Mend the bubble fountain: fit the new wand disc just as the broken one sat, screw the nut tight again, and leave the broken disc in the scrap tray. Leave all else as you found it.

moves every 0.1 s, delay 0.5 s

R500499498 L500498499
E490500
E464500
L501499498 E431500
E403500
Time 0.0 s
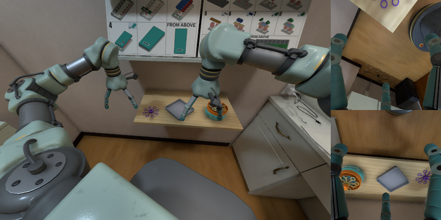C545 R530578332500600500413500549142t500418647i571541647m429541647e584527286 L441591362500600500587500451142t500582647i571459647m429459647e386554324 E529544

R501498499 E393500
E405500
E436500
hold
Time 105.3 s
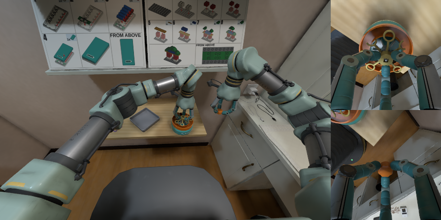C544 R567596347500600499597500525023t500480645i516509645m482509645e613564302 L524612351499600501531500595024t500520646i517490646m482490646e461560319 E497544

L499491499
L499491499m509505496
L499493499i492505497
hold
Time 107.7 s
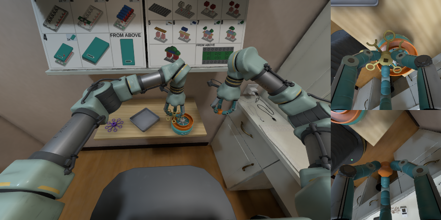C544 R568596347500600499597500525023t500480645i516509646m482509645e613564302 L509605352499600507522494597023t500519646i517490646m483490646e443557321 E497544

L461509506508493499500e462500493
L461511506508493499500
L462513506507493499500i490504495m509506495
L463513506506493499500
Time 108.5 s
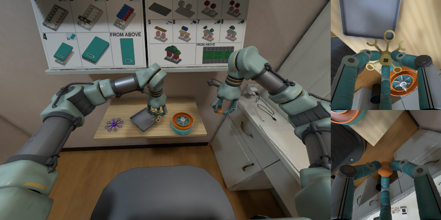C544 R568595347500600499597500526023t500480645i516509646m482509645e614564302 L488608356499598520508480598023t500519646i517490646m483490646e423559318 E497544

L473519510500495499500
L478521508499496499500i492505496m511505495
L486520505498497499500
L492519503496498499500
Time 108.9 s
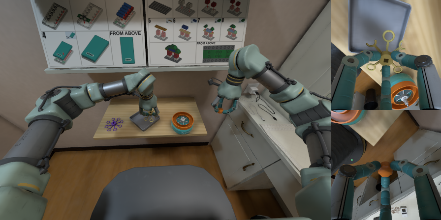C544 R568594347500600499597500525023t500480645i516509646m482509645e614562302 L477611359499597525500475597023t500519646i516490645m482490646e413560315 E497544

L496516501494499499500
L498513501493500499500
hold
L500504499
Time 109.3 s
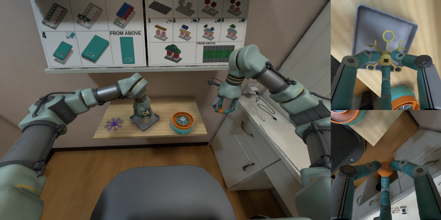C544 R568594347500600499597500525023t500480645i516509646m482509645e614563302 L469617362499597525494474597023t500519646i516490645m482490646e408565313 E497544

hold
Ri483490489m518491491
L499499499
hold
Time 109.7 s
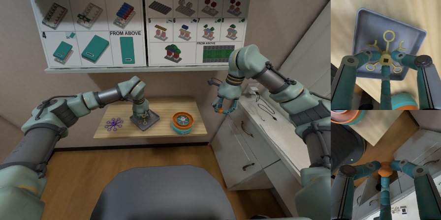C544 R568594347500600499597500525023t500480645i516509646m482509645e614562302 L467623363499598520493480598023t500519646i516490646m483490646e408568312 E497544

L499499499
L499500499
L499501499
L499502499
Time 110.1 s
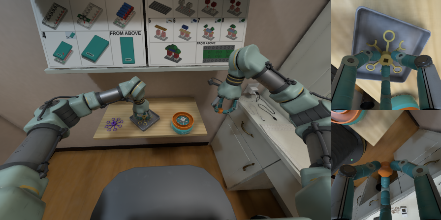C544 R568594347500600499597500525023t500480645i516509646m482509645e614562302 L467624363499598518493482598023t500519646i516490646m483490646e409568312 E497544

hold
L499501499
L499501499
L499501499
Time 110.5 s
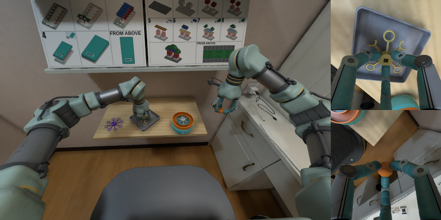C544 R568594347500600499597500525023t500480645i516509645m482509645e614562302 L467625363499598518493482598023t500519646i516490646m483490646e409569312 E497544

L500501499
L500501499
L500501499
hold
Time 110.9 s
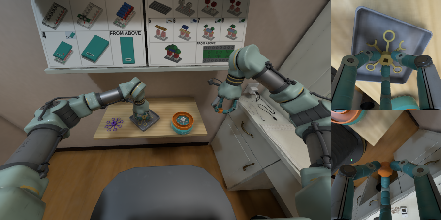C544 R568594347500600499597500525023t500480645i516509645m482509645e614562302 L467626363499598518493482598023t500519646i516490646m483490646e409569312 E497544

hold
hold
Lm509505496
Lt500497499i496502499m504502499
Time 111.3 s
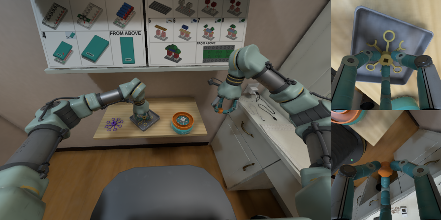C544 R568594347500600499597500525023t500480645i516509645m482509645e614562302 L467626363499598518493482598023t500519646i516490646m483490646e409570312 E497544

Lt500501500i501500500m499500500
Lt500502500i502499500m498499500
Lt500503500i503498500m497498500
Lt500504500i503498500m497498500
Lt500506500i505497500m495497500
Lt500506500i505497500
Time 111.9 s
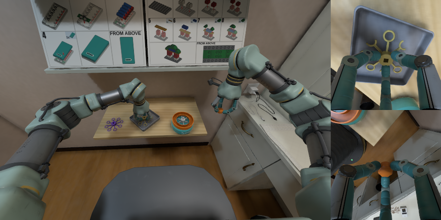C544 R568594347500600499597500525023t500480645i516509645m482509645e614562302 L467627363499598518493482598023t500519646i517490646m483490646e409570312 E497544

hold
Lm498499500
hold
Li501500501
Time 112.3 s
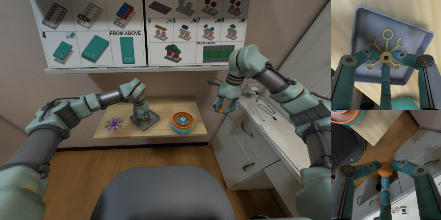C544 R568594347500600499597500525023t500480645i516509645m482509645e614562302 L467627363499598518493482598030t500523646i519488646m480488646e409570312 E497544

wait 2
L499493497502500500500
L499487496504499501500
L499481495506499501500
L499478495506499501500
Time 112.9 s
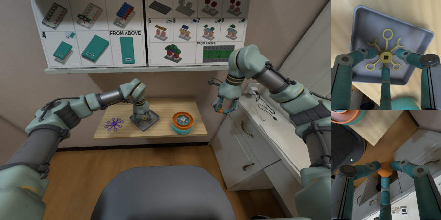C544 R568594347500600499597500525023t500480645i516509645m482509645e614562302 L467627363499598518493482598042t500529646i525485647m475486646e409570312 E497544

L497480494505498500500
L494483494
L487486493501497499500
L480488492500497499500
L471491490499496499500
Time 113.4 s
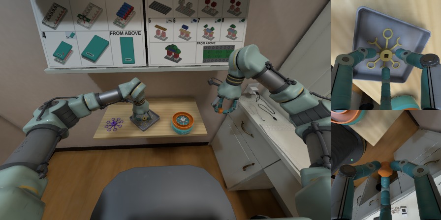C544 R568594347500600499597500525023t500480645i516509645m482509645e614562302 L467624362499598521492479598042t500529646i525486647m475486646e408568312 E497544

L463493489498496499500
L457494488497495499500
L454495488496495498500
L453496489496495498500
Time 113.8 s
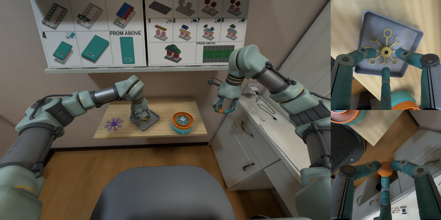C544 R568594347500600499597500525023t500480645i516509645m482509645e614562302 L465619361498597525491475596042t500529646i525486647m475486646e405566311 E497544

L454498491496495499500
L455500493497495499500
L456502495497495499500
L457504496497495499500
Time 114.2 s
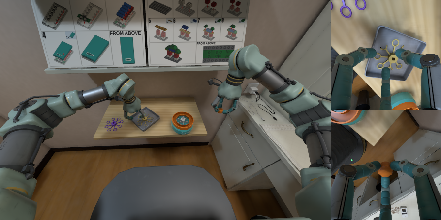C544 R568594347500600499597500525023t500480645i516509645m482509645e614563302 L456616358498597523486477596042t500529646i525486647m475486646e397564307 E497544

L460505497497495499500
L464505498498496499500
L469505499498496500500
L475507499497497500500
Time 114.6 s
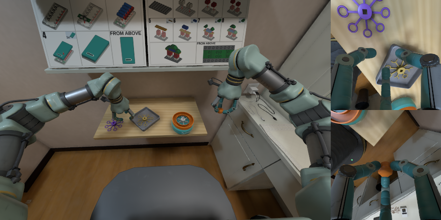C544 R568594347500600499597500525023t500480645i516509645m482509645e614563302 L442616356499598519481481596042t500529646i525486647m475486646e387563300 E497544

L481510500496497500500
L485513501495498500500
L488515502496498499500
L493511501497499500500
